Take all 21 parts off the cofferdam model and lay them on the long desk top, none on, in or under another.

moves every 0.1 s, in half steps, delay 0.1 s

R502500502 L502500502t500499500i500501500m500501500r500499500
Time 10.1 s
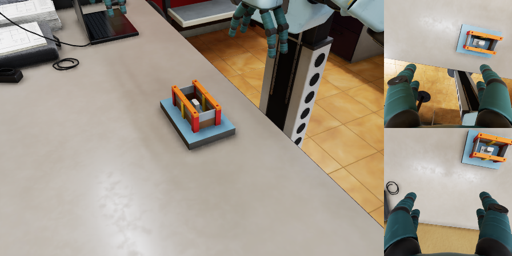C540 R444577481500600500557500418112t519434631i519566631m481566631r481434631e468554546 L541580426500600500443500582112t519566631i519434631m481434631r481566631e600559392

R504500515 L497510508500496500500t500488500i500512500m500512500r500488500
R506504533e495496536 L490524519500490500500e494494501
R510510562e495492572 L480540530500478500500t500489500i500511500m500511500r500489500e490488501
R514516593e499484605 L475550537500466500500t500489500i500511500m500511500r500489500e484482502
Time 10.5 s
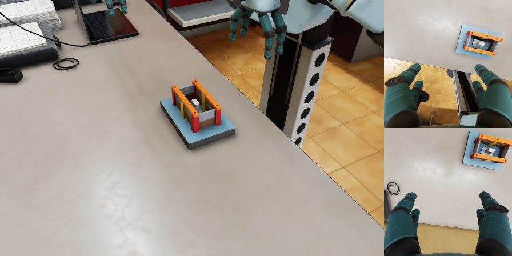C540 R444578484500600500557500418112t519434631i519566631m481566631r481434631e468554549 L539583427500600500440500580095t519555631i519444631m481444631r481556631e600559392

R520520613e506482624 L473556541500458500500t500489500i500511500m500511500r500489500
R522522624e516488629 L472558543500454502500t500489500i500511500m500511500r500489500
R524524626 L473560541500452502500t500489500i500511500m500511500r500489500
R524524626 L473560539500452502500t500489500i500511500m500511500r500489500
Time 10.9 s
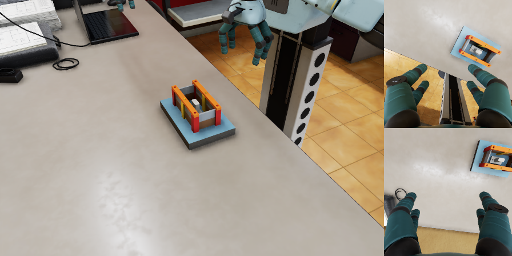C540 R447581503499600500557500418112t519434631i519566631m481566631r481434631e469551569 L534593434501600500422501563071t519543631i519456631m481456631r481545631e596557393

R524524626 L473562539500452502500t500489500i500511500m500511500r500489500
R522524626 L473560539500452502500t500488500i500511500m500511500r500489500
R521522616 L473560541500452502500t500488500i500512500m500512500r500488500
R519518601 L473560541500452502500t500494500i500512500m500512500r500488500
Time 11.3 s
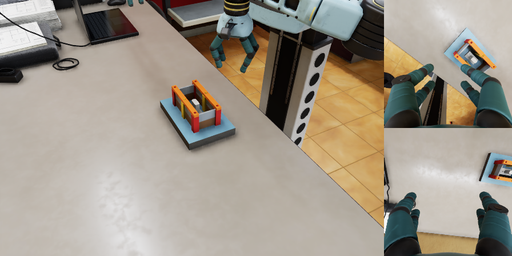C540 R451586525499600499557500418112t519434631i519566631m481566631r481434631e475555590 L529604441501600500407501537045t519529632i519468632m481468632r481532632e589561394

R516514579 L473560539500454500500t500495499i500506499m500506499r500494499
R513510558 L473560539502454502500
R510506536 L473560539502454502500t500493499i500507498m500507498r500493498
L473560539500452502500t500499500i500501500m500502500r500499500
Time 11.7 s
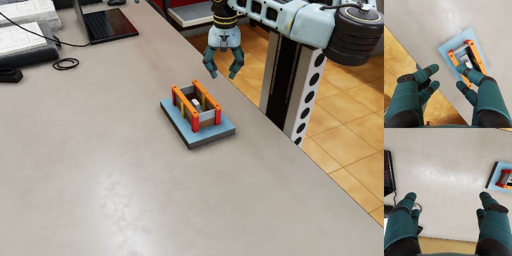C540 R453588538500600500557500418112t519434631i519566631m481566631r481434631e483559603 L524614448501600500400501509030t519522631i519476631m481476631r481524631e580565396

L473560539500452502500t500495499i500509498m500509498r500491498
L473560539500452502500t500503501i500499501m500499501r500501501
R502498500 L473560539502454502500
L473560537500454502500t500503501
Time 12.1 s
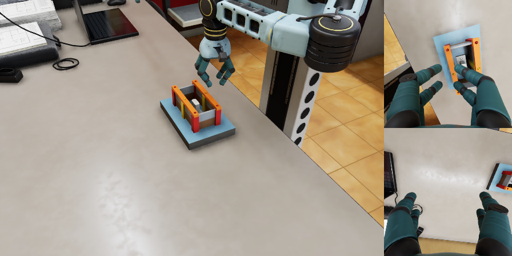C540 R453589539500600500557500418112t519434631i519566631m481566631r481434631e485559604 L518625455501600500402501480023t519520631i519481630m481481630r481519630e572570399

L478554533500462502500
L482544528500474502500
L488528519
hold
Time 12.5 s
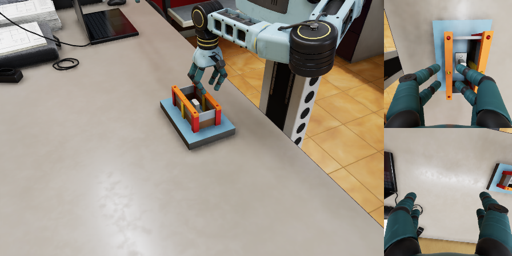C540 R453589540500600500557500418112t519434631i519566631m481566631r481434631e485559604 L514635460501600500408500460027t519522631i519478631m481478631r481522631e566575404

hold
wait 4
R504498501 L504498499
L506498499
hold
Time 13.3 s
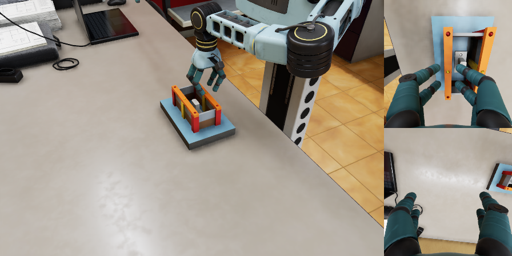C540 R453589540500600500557500418112t519434631i519566631m481566631r481434631e485559604 L513636461500600500409500459027t519522631i519478631m481478631r481522631e565576405

R504498499
hold
hold
L500516498t500494500i500505500m500505500r500495500
L499530496500498500500
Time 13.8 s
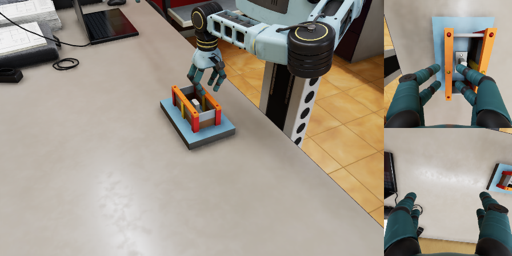C540 R453588539500600500557500418112t519434631i519566631m481566631r481434631e485559604 L514635461500600500409500459027t519522631i519478631m481478631r481522631e565576405

L500534498t500494500i500506500m500505500r500495500
L500524498t500496500i500506500m500506500r500495500
L502512500502500500500t500497499i500505499m500505499r500495499
Lt500493497i500510496m500510496r500490496
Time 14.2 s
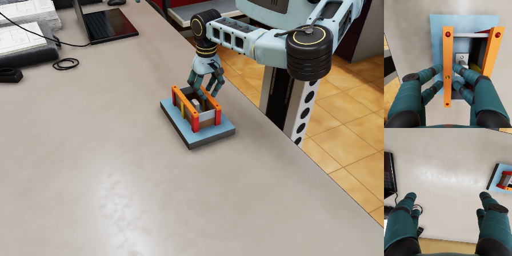C540 R453589539500600500557500418112t519434631i519566631m481566631r481434631e485559604 L513640461500600500409500458015t519515631i519484631m481484631r481517631e565578405

Lt500489496i500514494m500514494r500485494
Lt500490496i500514494m500514494
Lt500490496i500514494m500514494r500486494
Li500515494
L504486501
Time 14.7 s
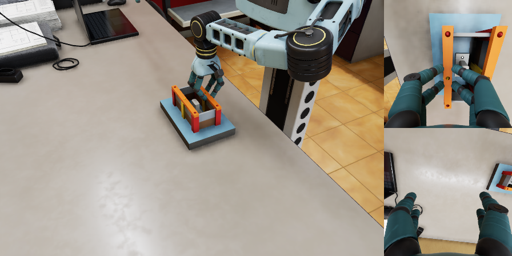C540 R453589539500600500557500418112t519434631i519566631m481566631r481434631e485559604 L513641461500600500409500458011t519513630i519486631m481486630r481513630e565579405

L504472501e496480498
L513456506
L527454513
L553474529
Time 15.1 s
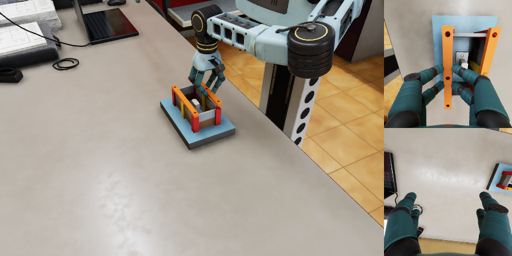C540 R453589539500600500557500418112t519434631i519566631m481566631r481434631e485559604 L514636461500600500409500458011t519513630i519486631m481486630r481513630e565576404

L577506542
L589540548
L587564547
L570586539
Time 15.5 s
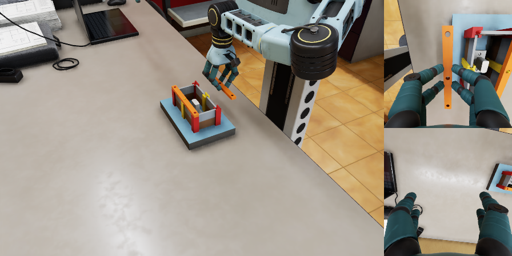C540 R454588540500600500557500418112t519434631i519566631m481566631r481434631e485559604 L527638468500600500409500458011t519513630i519486631m481486630r481513630e567577403

L553598529
L534598518
L521586509
L512566504
